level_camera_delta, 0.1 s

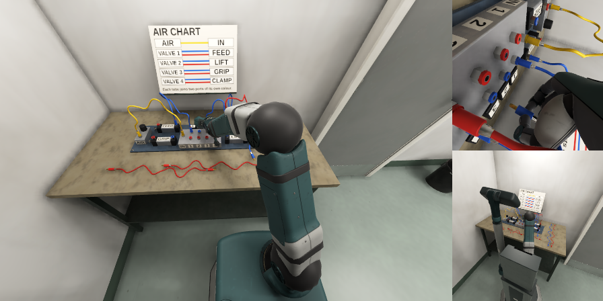R -105 511 666, 22 48 85, -97 0 25, 0, tips 19 35 105, 19 57 107, 6 45 63. Base. Head 0 49. Camera 1473, 0 75 66, 100 0 0

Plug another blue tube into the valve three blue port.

R503507505501501500499t502513495i503485489m500501499 E500500
